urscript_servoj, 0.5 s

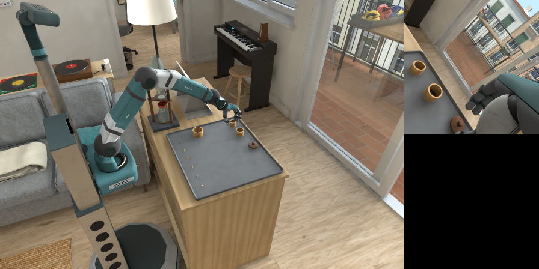R joints 2 34 92 13 -9, 718 -16 195, 8 -10 -99, 99 8 7, 40, tips 15 20 124, 21 73 125, 4 76 125. Torso joints 631. Base. Camera -37 -1041 1094, 38 69 -62, 86 -51 -4
servoj([0.0396, 0.5978, 1.6031, 0.2187, -0.1531])
rq_move(150)
set_thumb([0.015, 0.020, 0.124])
set_index([0.021, 0.073, 0.125])
set_middle([0.004, 0.076, 0.125])
set_torso([0.631])
set_base([0.000, 0.000, 0.0000])

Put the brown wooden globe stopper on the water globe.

servoj([0.1200, 0.9701, 1.0851, 0.4387, -0.0054])
rq_move(154)
set_thumb([0.015, 0.021, 0.125])
set_index([0.021, 0.074, 0.126])
set_middle([0.004, 0.073, 0.125])
